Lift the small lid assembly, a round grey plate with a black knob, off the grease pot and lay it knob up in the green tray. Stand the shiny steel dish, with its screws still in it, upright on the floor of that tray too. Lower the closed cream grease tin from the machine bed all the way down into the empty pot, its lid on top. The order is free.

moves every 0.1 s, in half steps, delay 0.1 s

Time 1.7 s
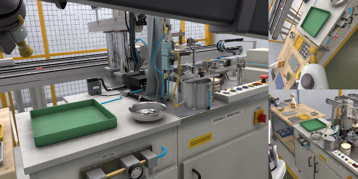C515 R447506358486562577590540484040e479481324

hold
R509500510496500501500
R523502523493498504500
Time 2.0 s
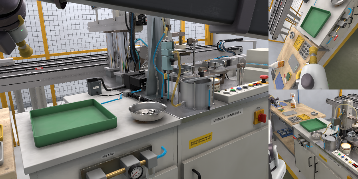C515 R448506359486563576590540484040e479481325

R543502544485496506500
R562504562479494508500
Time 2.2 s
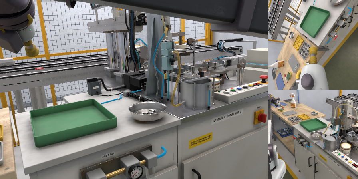C515 R452506363483566573590541483040e484480330

R574504575475492509500
R577506577474492511500
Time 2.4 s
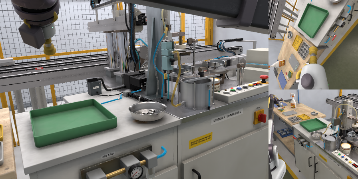C515 R460507371479572567589542482040e494478340

R577506577474494511500
R579506578473494509500
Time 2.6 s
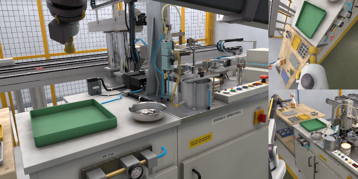C515 R468508379475577559587544480040e504477350

R580506580473494509500
R577506579475494509500
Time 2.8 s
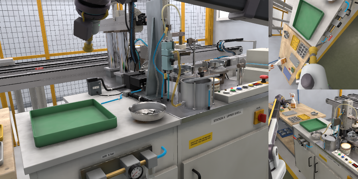C515 R474508385472580552587545478040e509476355

R578506581475494509500
R578506581475494509500
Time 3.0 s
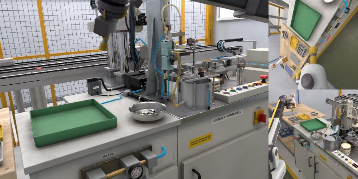C515 R484509396467585542586545476040e523476371

R580506580477494508500
R577506579479494506500
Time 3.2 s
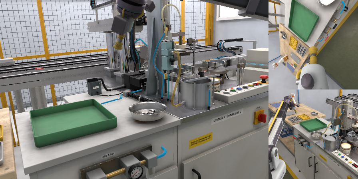C515 R492510405464587534585546473040e533475382

R577508579479494506500
R578510581479496506500
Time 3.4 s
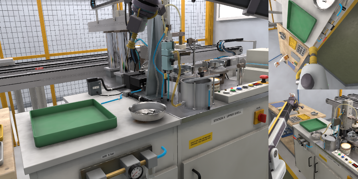C515 R498510411462588528585545472040e537475387

R577512579482496503500
R580512580484498496500
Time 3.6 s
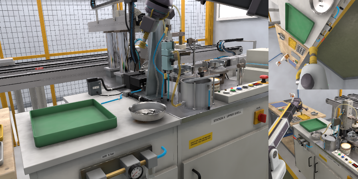C515 R509512422460589519584545470040e549476402

R577514579485498492500
R577516577486498487500
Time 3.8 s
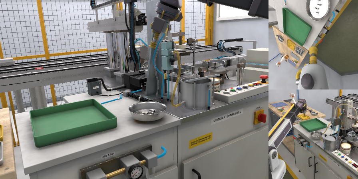C515 R515513428461591515585542468040e552477406

R577518579486498485500
R577518579485498483500
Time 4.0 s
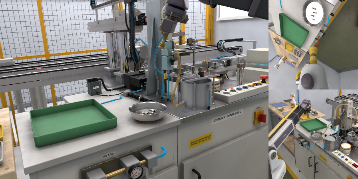C515 R525515438467594509588534467040e560477420

R575518579483498484500
R577518579483498482500
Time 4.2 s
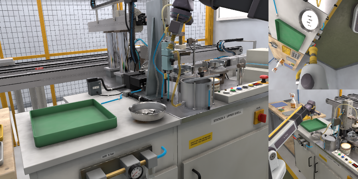C515 R533517447472596503590527466040e564478430

R577518579484498479500
R577518577486498479500
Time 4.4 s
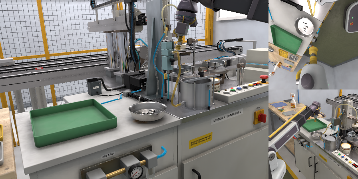C515 R541519455479598496592519465040e568479440

R577518577486498479500
R577520579484498477500
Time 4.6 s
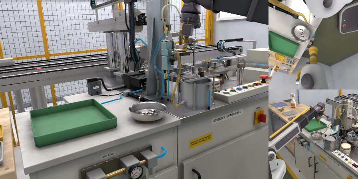C515 R549521463486599491593510465040e572480449

R575524579485498475500
R573530578485498475500
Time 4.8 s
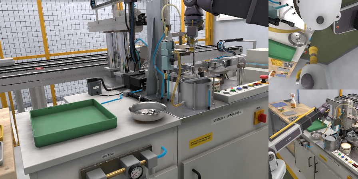C515 R555522469492599486594502465040e573481454

R560544571487498475500
R542558557488498478500
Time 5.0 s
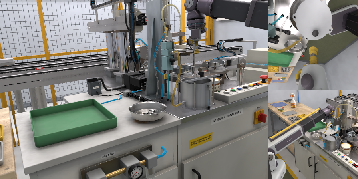C515 R563526478501598481594492466040e575483464

R522560537493498481500
R510548520496500486500
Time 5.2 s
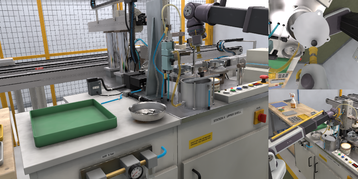C515 R567534484510597477593482468040e575492475

R500530508498500492500
hold
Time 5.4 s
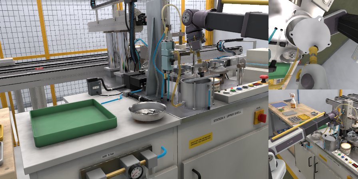C515 R567538485513596476592479468040e574495476

hold
hold
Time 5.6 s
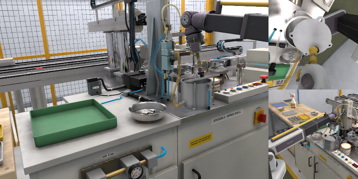C515 R567538485514596476592479468040e574495476

R500502500
R499518498
R501534496
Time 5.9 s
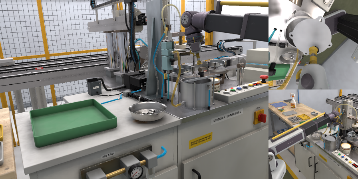C515 R567538485514596476592479468040e574495476

R500544494498500499500
R502546493498500499460
